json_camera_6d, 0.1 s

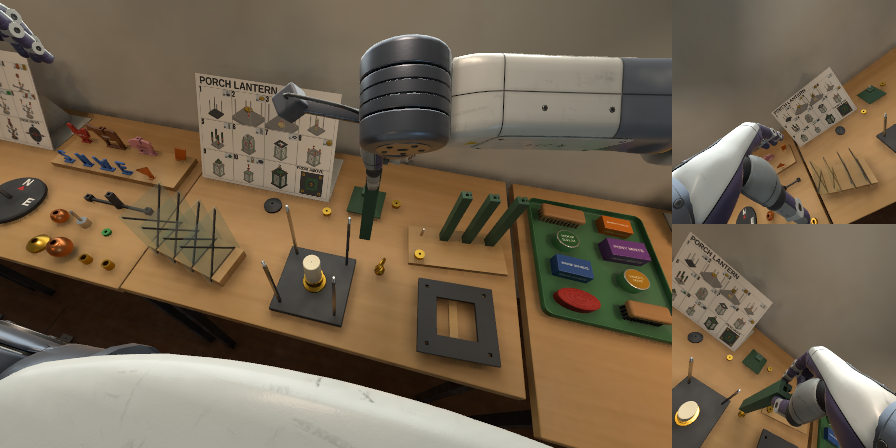R 59 -74 449, 0 55 83, 20 -82 54, 7, tips 15 32 124, 15 63 125, 7 44 63, -10 42 56, -22 42 51. L -398 -175 347, 0 57 82, -24 80 -56, 96, tips 15 12 123, 21 -106 124, 4 -106 125, -13 -107 122, -28 -104 102. Base. Head 14 55. Camera 1453, 0 -57 -82
{"right": {"position": [0.059, -0.074, 0.449], "rotation": [-0.980, -0.167, 0.112, 0.201, -0.816, 0.541], "gripper": 0.007, "thumb": [0.015, 0.032, 0.124], "index": [0.015, 0.063, 0.125], "middle": [0.007, 0.044, 0.063], "ring": [-0.010, 0.042, 0.056], "little": [-0.022, 0.042, 0.051]}, "left": {"position": [-0.398, -0.175, 0.347], "rotation": [0.971, 0.196, -0.136, -0.238, 0.796, -0.557], "gripper": 0.096, "thumb": [0.015, 0.012, 0.123], "index": [0.021, -0.106, 0.124], "middle": [0.004, -0.106, 0.125], "ring": [-0.013, -0.107, 0.122], "little": [-0.028, -0.104, 0.102]}, "base": [0.000, 0.000, 0.000], "head": [0.240, 0.961]}

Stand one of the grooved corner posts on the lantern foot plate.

{"right": {"position": [0.013, -0.065, 0.417], "rotation": [-0.976, -0.176, 0.125, 0.216, -0.811, 0.543], "gripper": 0.000, "thumb": [0.017, 0.049, 0.118], "index": [0.018, 0.046, 0.119], "middle": [0.007, 0.045, 0.063], "ring": [-0.011, 0.042, 0.056], "little": [-0.022, 0.042, 0.051]}, "left": {"position": [-0.399, -0.174, 0.347], "rotation": [0.971, 0.195, -0.137, -0.238, 0.796, -0.556], "gripper": 0.096, "thumb": [0.015, 0.012, 0.123], "index": [0.021, -0.106, 0.124], "middle": [0.004, -0.106, 0.125], "ring": [-0.013, -0.107, 0.122], "little": [-0.028, -0.104, 0.102]}, "base": [0.000, 0.000, 0.000], "head": [0.240, 0.961]}
